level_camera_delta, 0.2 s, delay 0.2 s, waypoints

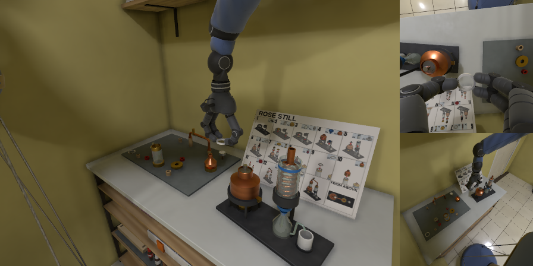R 60 311 661, 0 100 0, -64 0 77, 29, tips 0 -27 158, 15 23 159, -15 24 160. Base. Camera 535, -2 38 92, 100 5 0

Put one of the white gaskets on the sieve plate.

R546503436500492500486t500503499i500498499m500498499 B501499500
